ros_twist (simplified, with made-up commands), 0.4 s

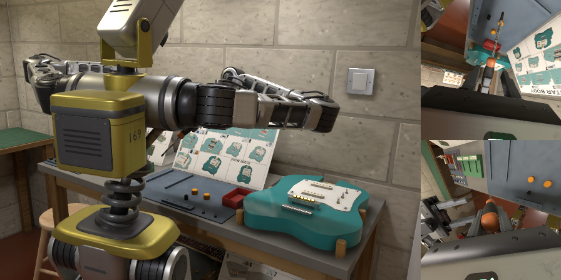R 360 -25 250, 0 67 -75, 0 -75 -67, 29. L 359 54 259, 0 -71 -70, 100 1 0, 46. Base. Camera -687 -487 503, 90 34 -26, 36 -93 1

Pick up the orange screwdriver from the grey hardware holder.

right_twist: {linear: {x: 0.000, y: 0.000, z: 0.000}, angular: {x: 0.00, y: 0.00, z: 0.00}}
right_gripper: {position: 0.000}
left_twist: {linear: {x: -0.001, y: 0.011, z: 0.012}, angular: {x: 0.00, y: 0.00, z: 0.00}}
left_gripper: {position: 0.046}
cmd_vel: {linear: {x: 0.000, y: 0.000}, angular: {z: 0.000}}
